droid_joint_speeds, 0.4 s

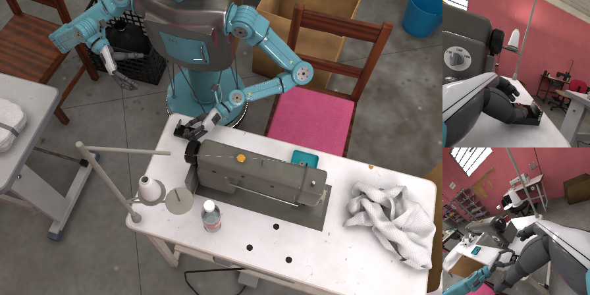R joints 70 47 -26 137 85 -69 97, 437 -61 1027, -24 89 -40, 96 16 -22, 96, tips 15 -12 123, 21 106 124, 4 106 125. L joints 17 55 -35 132 -19 -23 123, 493 123 792, 34 -84 -43, -93 -24 -28, 33, tips 19 -32 124, 21 -81 126, 4 -78 125. Torso joints 140. Camera 1163 513 2204, -40 -15 -90, -30 95 -3

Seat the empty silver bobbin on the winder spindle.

[0.00, 0.00, 0.00, 0.00, 0.00, 0.00, 0.00, 0.00, 0.000, 0.000, 0.000, 0.000, 0.000, 0.000, 0.000, 0.000, 0.000, 0.10, 0.04, -0.11, 0.09, -0.02, -0.13, 0.05, 0.63, -0.008, 0.011, 0.002, 0.000, 0.000, 0.000, 0.000, 0.000, 0.000, -0.001]
